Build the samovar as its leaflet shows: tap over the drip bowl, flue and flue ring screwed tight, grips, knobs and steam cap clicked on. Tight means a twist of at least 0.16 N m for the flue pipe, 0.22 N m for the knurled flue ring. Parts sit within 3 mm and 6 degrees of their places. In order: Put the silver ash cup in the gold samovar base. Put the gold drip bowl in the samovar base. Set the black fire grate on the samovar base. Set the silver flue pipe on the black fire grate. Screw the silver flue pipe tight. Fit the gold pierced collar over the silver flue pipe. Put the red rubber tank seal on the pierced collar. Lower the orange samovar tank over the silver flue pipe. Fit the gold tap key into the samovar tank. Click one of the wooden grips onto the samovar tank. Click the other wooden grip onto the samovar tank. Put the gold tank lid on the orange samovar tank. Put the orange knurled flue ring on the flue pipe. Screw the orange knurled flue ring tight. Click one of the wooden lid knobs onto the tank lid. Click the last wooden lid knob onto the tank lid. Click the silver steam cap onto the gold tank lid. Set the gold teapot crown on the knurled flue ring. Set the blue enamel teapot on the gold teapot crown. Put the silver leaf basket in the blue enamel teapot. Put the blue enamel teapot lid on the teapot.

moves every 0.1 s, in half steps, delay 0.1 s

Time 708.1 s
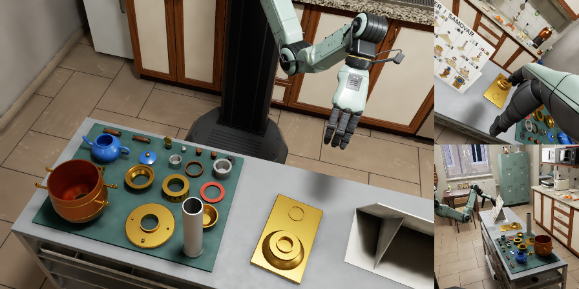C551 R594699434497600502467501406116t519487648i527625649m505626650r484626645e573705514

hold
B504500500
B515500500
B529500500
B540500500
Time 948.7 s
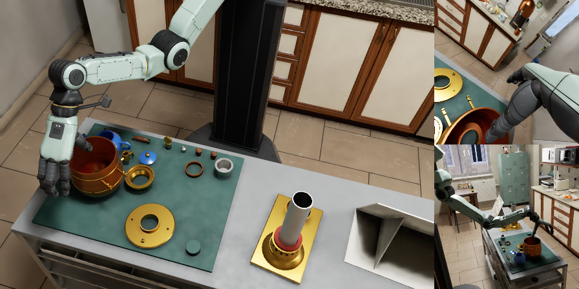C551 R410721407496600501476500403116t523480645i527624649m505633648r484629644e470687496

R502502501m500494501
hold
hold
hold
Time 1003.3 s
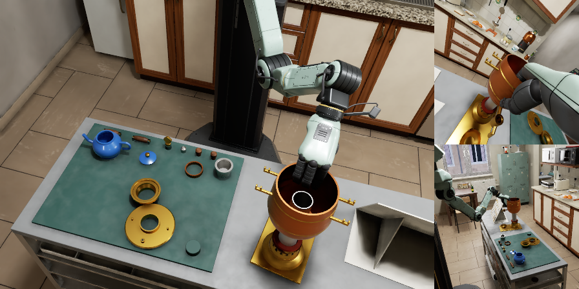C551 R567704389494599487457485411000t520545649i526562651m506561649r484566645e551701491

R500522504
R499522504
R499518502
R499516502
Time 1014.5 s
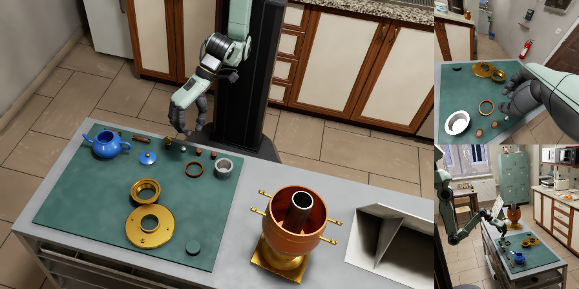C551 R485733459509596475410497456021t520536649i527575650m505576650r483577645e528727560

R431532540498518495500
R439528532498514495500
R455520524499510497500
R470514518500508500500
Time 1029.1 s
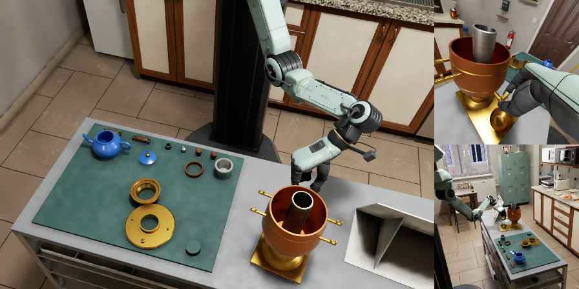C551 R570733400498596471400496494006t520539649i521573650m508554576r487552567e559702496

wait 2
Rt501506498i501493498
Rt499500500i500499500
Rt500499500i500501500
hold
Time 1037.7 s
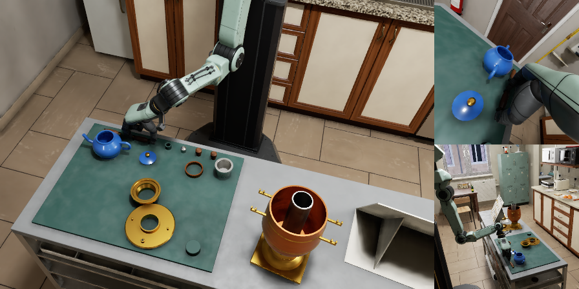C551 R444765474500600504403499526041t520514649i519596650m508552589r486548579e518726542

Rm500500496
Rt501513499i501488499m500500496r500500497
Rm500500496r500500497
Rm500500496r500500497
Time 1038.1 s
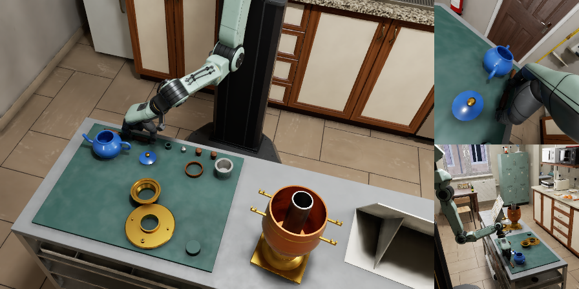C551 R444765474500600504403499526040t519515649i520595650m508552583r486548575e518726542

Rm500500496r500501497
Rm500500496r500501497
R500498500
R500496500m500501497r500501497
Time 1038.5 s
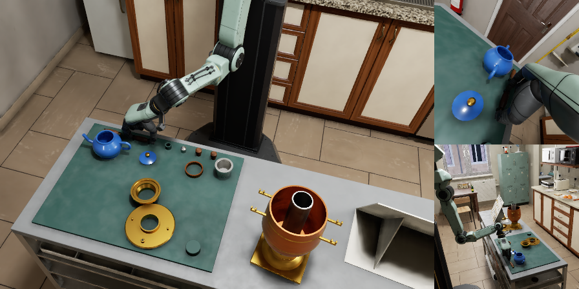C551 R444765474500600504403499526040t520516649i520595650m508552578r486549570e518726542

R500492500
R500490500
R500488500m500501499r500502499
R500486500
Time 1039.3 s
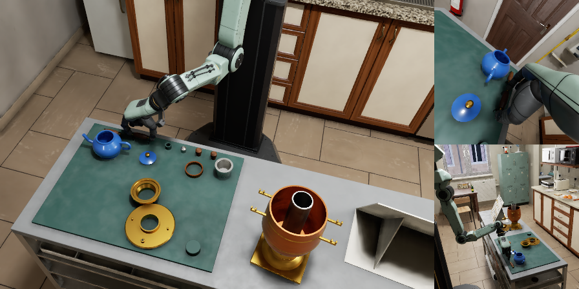C551 R444760474500600504403499526040t520516649i520595650m508554575r486552568e517726541

R503488499
R500494500
R498498499
hold
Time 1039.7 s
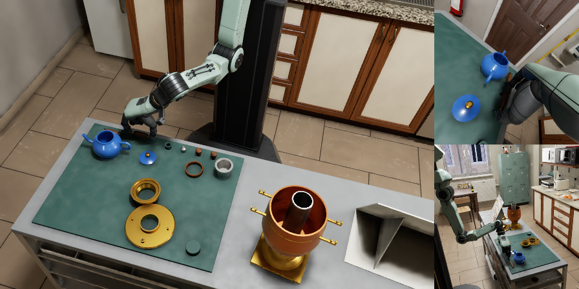C551 R444758474500600504403499526040t520516649i520595650m508554575r486552568e517726540

hold
hold
R504492500500498500500
R510486497500496500500
R517476494500492500500
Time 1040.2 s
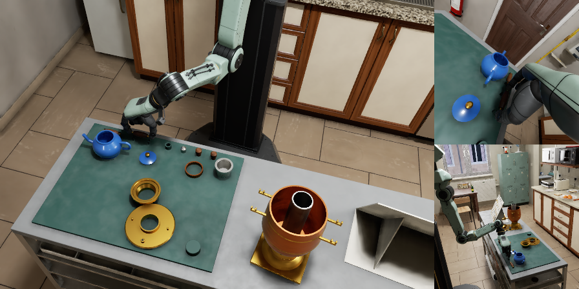C551 R444758474500600504403499526040t520516649i520595650m508554575r486552568e517726540

R523466490501486498500
R533460480499480497500
R543456471499476497500
R548460463501474498500
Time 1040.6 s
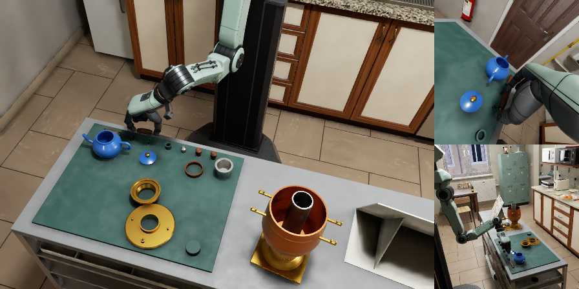C551 R451749470500600503401500513040t520516649i520595650m508554575r486552568e518726540

R549464454500474500500
R551468449500472500500
R554468448501472498500
R553468450501472498500
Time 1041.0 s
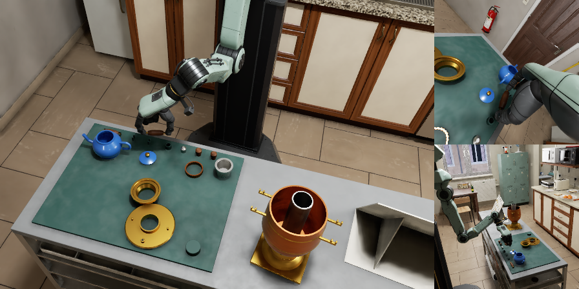C551 R462741460499600504400500492040t520516649i520595650m508554575r486552568e519725536

R554468448499472497500
R555468446499472497500
R555468446498472499500
R556468442498472499500
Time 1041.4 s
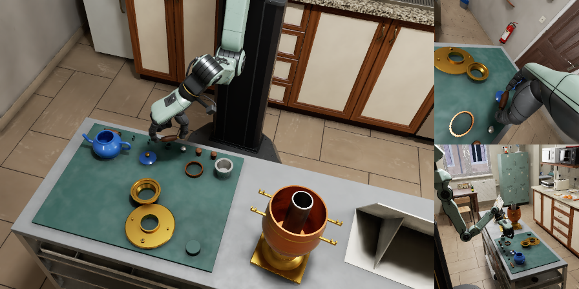C551 R473735450499600504404500473040t520516649i520595650m508554575r486552568e519724531

R556468442501472498500
R554466443501472498500
R551464444498472499500
R550466446498472499500
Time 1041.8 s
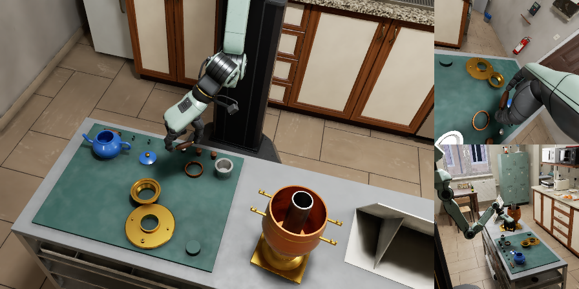C551 R485728438498600504412500453040t520516649i520595650m508554575r486552568e520722522

R551466444499472497500
R555468446499472497500
R558468447500472500500
R556470448500474500500
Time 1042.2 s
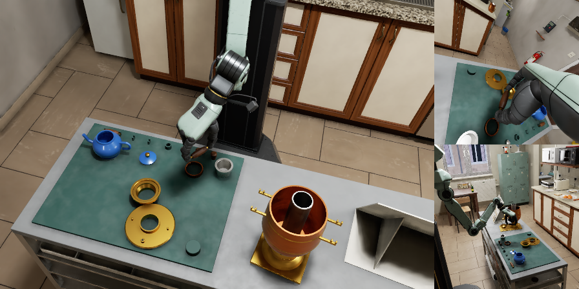C551 R498720424498600504426501433040t520516649i520595650m508554575r486552568e523717510

R554470448498476499500
R552476443498478499500
R551482440498480499500
R553484439498482499500
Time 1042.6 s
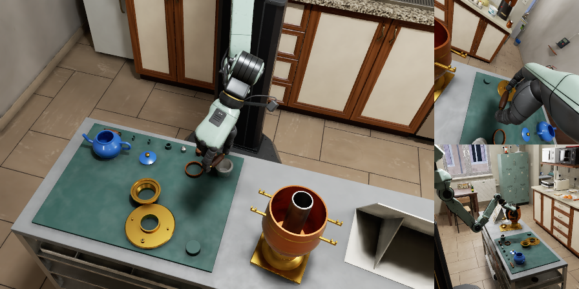C551 R508714413497600503437500422040t520516649i520595650m508554575r486552568e525713503

R555482440498482499500
R553482439498482499500
R549484439496484499500
R545490444496484499500
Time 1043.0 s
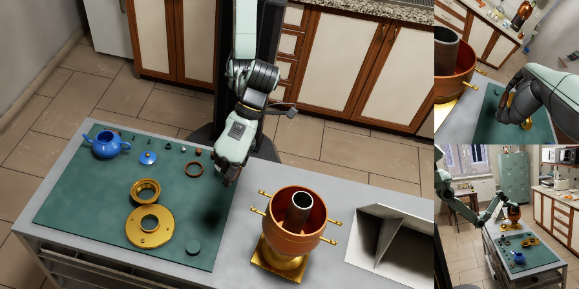C551 R521710398496600502450500413040t520516649i520595650m508554575r486552568e529705491

R539498453498486499500
R535508464498492499500
R529512475
R521514484
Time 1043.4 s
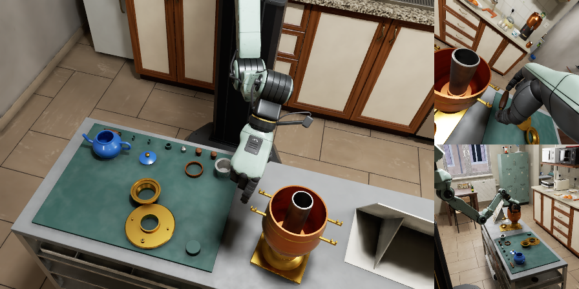C551 R530710388496600502458500409040t520516649i520595650m508554575r486552568e532701487

R514512490
R508508495
hold
hold
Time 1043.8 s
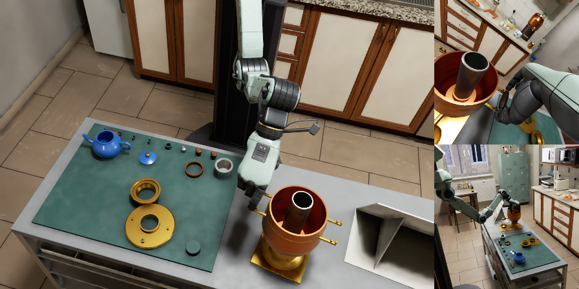C551 R533712386496600501458500409040t520516649i520595650m508554575r486552568e533701487

hold
R500502500
R501502498
R501502496
R500502496
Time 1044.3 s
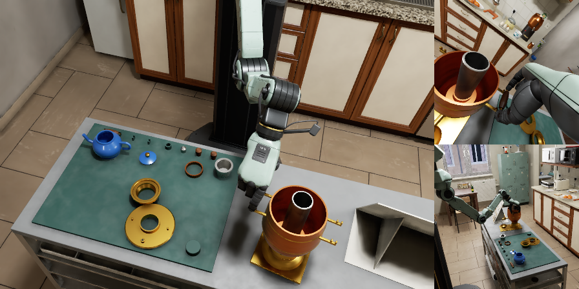C551 R533713386497600501458499409040t520516649i520595650m508554575r486552568e533701487

R499502497500498500500
R500502500
R500504500
R500504500
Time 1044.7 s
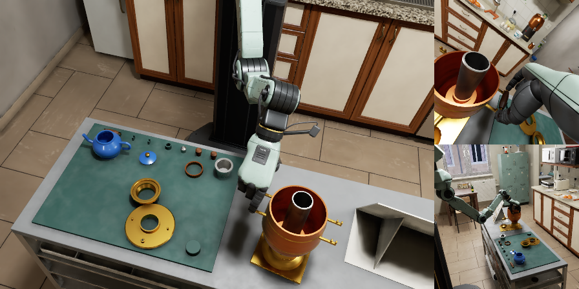C551 R533713385497600501458499409040t520516649i520595650m508554575r486552568e533701487

hold
R500502500
hold
hold
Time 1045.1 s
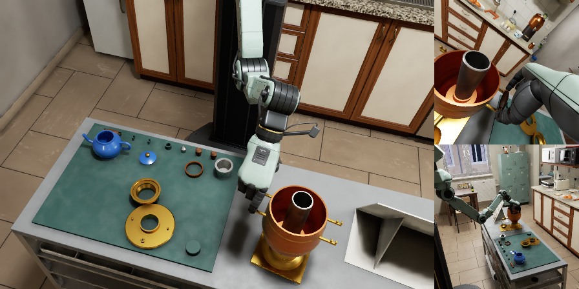C551 R533714385497600501459499409040t520516649i520595650m508554575r486552568e533701487

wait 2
R499502502
R499504502
R500504500
R500504500
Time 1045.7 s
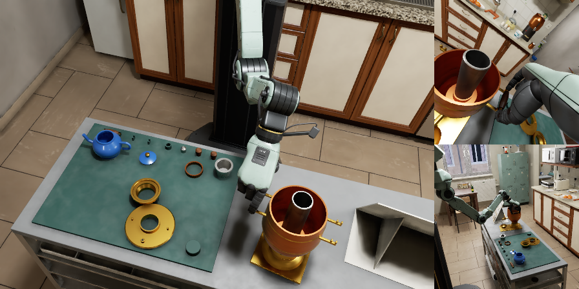C551 R533715385497600501459499409040t520516649i520595650m508554575r486552568e533701487

R499504502
R499504502
R499504502
R499506502
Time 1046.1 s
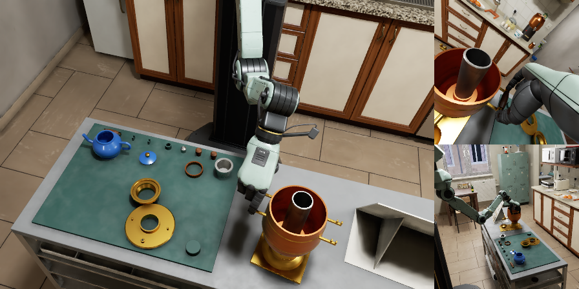C551 R533716385497600501459499409040t520516649i520595650m508554575r486552568e533702488

hold
R500504500
hold
hold
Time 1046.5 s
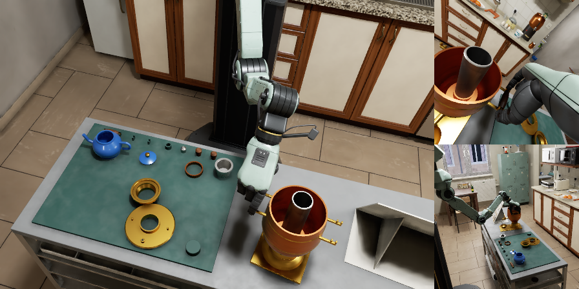C551 R533717385497600501459499409040t519516649i519595650m508554575r486552568e533702488

hold
R500502500t499512499
R500504500
hold
R502506501
hold
R500506500
hold
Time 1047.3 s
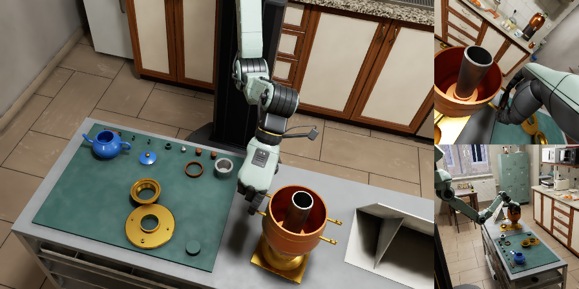C551 R533717385497600501458499409040t519516649i519596650m508554575r486552568e533702488

hold
R499504502
hold
R500504500
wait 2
R500502500
R500500500
Rt501512499
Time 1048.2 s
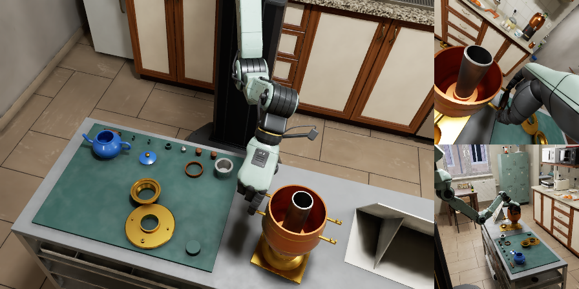C551 R533717386497600501458499409040t519516649i519595650m508554575r486552568e533702488

R500498500
R500496500
R500496500
R497494501
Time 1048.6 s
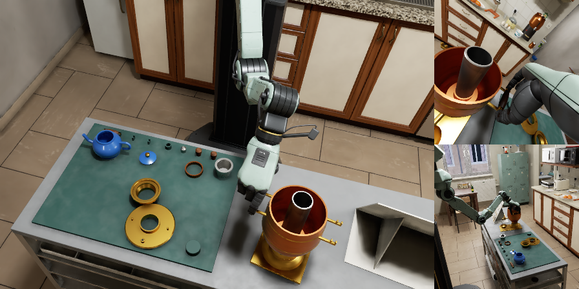C551 R533716386497600501458499409040t520516649i519595650m508554575r486552568e533702488

hold
R498494499
hold
hold
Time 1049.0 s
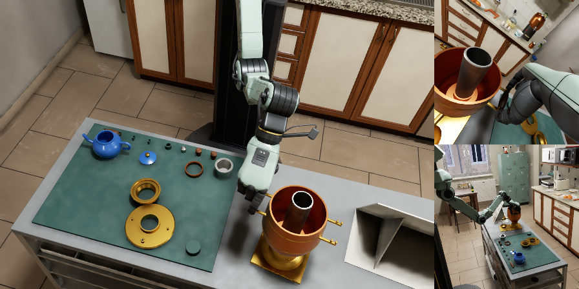C551 R533716385497600501459499409040t520516649i520595650m508554575r486552568e533702488

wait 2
R499496502
R499494502
hold
R500494500
hold
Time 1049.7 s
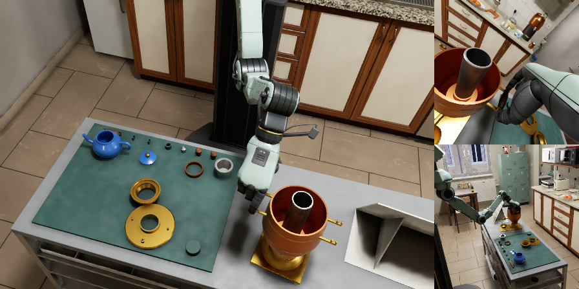C551 R533715385497600501459499409040t520516649i520595650m508554575r486552568e533702488

hold
Rt501507500i501494500m500500501r500499500
Rt500505500i500496500m500499503r500499502
Ri500495500m500499504r500499503
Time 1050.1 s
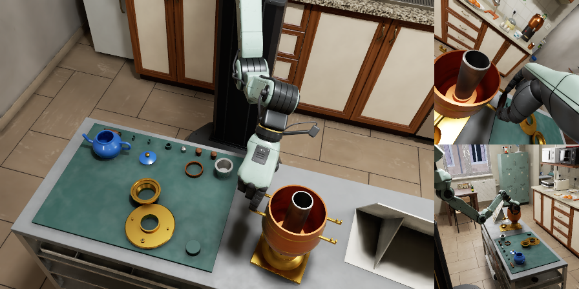C551 R533714385496600500458499409030t520522649i520589650m508554576r486552568e533701487

Rt500505499
Rt501500500i501500500m500500504r500499503
Rt500490500i500510500m500500507r500498506
Rt500484500i500517500m500499509r500498508
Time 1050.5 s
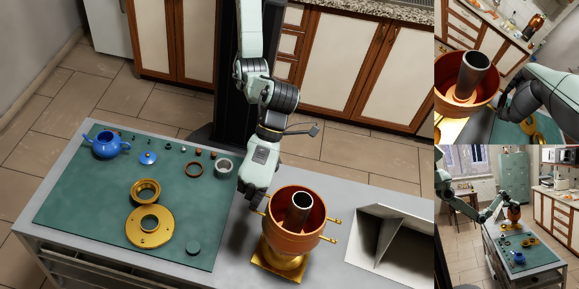C551 R533714385496600500458499409030t519522649i520589650m508553581r486550572e533701487

Rt500484500i499518500m500500507
Rt500491500i499516500m500500504r500500504
Ri500505500
Ri500499500r500500501
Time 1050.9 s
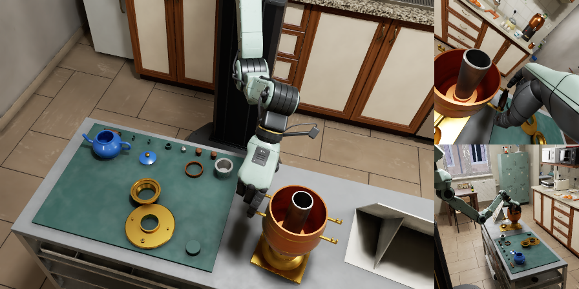C551 R533715385497600501459499409057t519505649i519610650m508553590r486549580e533702488

hold
hold
hold
R497494501
R493486506
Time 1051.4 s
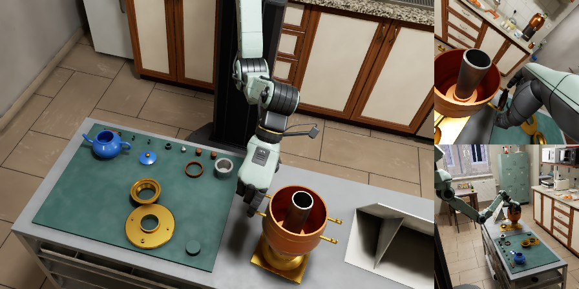C551 R533715385497600501459499409056t519505649i519607650m508553590r486549580e533702487

R486480514
R478478524500502500500
R465484536500508500500
R452494548502516501500
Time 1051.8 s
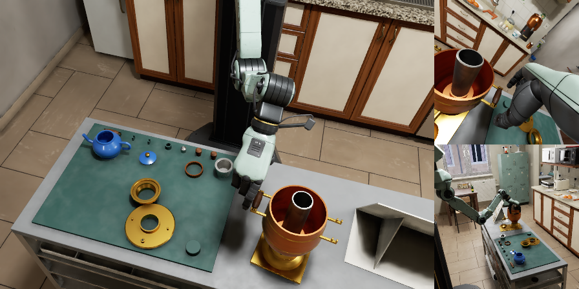C551 R529711389497600500457499410056t519505649i519607650m508553590r486549580e532702488

R445504556502518501500
R441514561503518499500
R438520567503520499500
R436522568502520501500
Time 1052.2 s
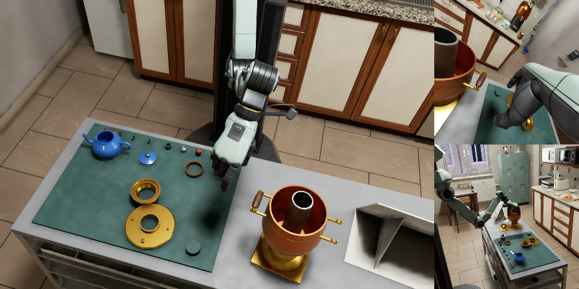C551 R515713404497600501444500417056t519505649i519607650m508553590r486549580e527710498

R436520568502520501500
R434520567503520499500
R433520564502524501500
R432520560502526501500
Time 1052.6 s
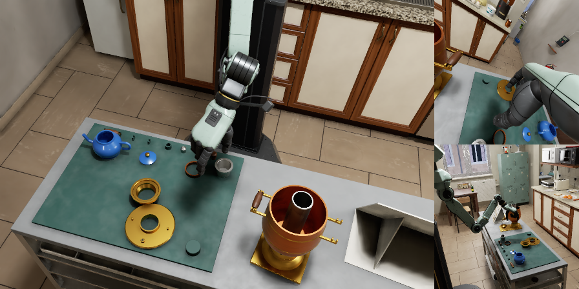C551 R501717419498600502431500428056t519505649i519607650m508553590r486549580e522716508

R434524561502528501500
R434526561502528501500
R435526559502528501500
R435524554502528501500
